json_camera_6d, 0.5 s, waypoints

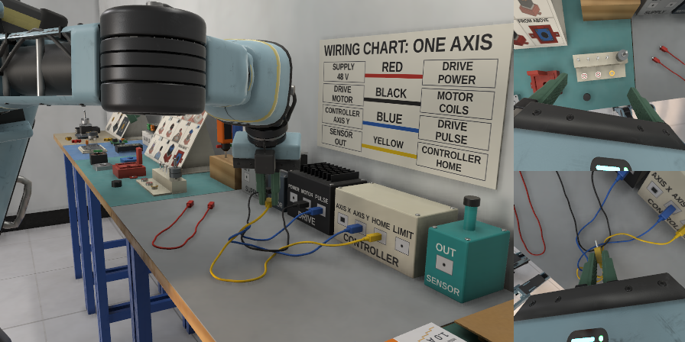R 21 47 838, 4 84 54, 99 3 -13, 11. L -358 -160 1362, 42 87 27, 18 22 -96, 110. Base. Camera 350, 0 -98 -22
{"right": {"position": [0.021, 0.047, 0.838], "rotation": [0.125, -0.538, 0.833, 0.991, 0.033, -0.127], "gripper": 0.011}, "left": {"position": [-0.358, -0.160, 1.362], "rotation": [0.892, -0.448, 0.062, 0.176, 0.216, -0.960], "gripper": 0.110}, "base": [0.000, 0.000, 0.000]}

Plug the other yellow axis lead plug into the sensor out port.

{"right": {"position": [0.151, 0.075, 0.721], "rotation": [0.620, -0.487, 0.615, 0.751, 0.144, -0.644], "gripper": 0.000}, "left": {"position": [-0.358, -0.160, 1.362], "rotation": [0.892, -0.448, 0.063, 0.176, 0.216, -0.960], "gripper": 0.110}, "base": [0.000, 0.000, 0.000]}
